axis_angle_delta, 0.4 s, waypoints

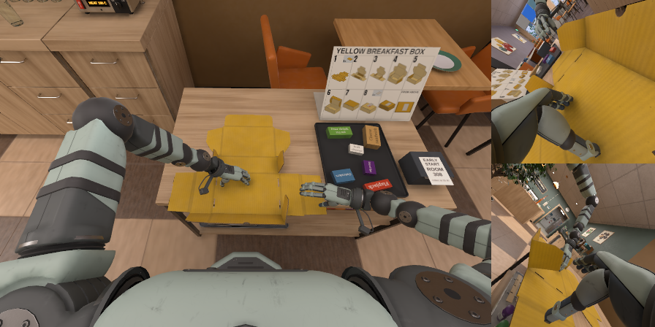R 355 -225 819, 18 58 -80, 24 76 60, 81, tips 13 -10 103, 18 89 104, 3 90 106, -10 90 102. L 440 40 753, 1 -2 -100, -10 99 -2, 81, tips 13 8 103, 18 -89 104, 3 -90 105, -11 -90 102. Base. Head 0 60. Camera 118 -2 1467, 50 0 -87, 0 -100 0

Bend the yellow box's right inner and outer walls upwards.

right position: -0.5 -6.4 -2.8; rotation: 0.95 -0.29 0.11 16.2; gripper: 8.0; thumb: 0.0 0.1 0.0; index: 0.0 0.0 0.0; ring: 0.0 0.0 0.0
left position: -0.2 0.4 -0.9; rotation: 0.91 0.41 0.03 1.4; gripper: 7.0; thumb: -0.1 -0.2 0.1; index: 0.0 0.0 0.0; middle: 0.0 0.8 0.2; ring: 0.0 0.0 0.0
base: 0.0 0.0 0.0
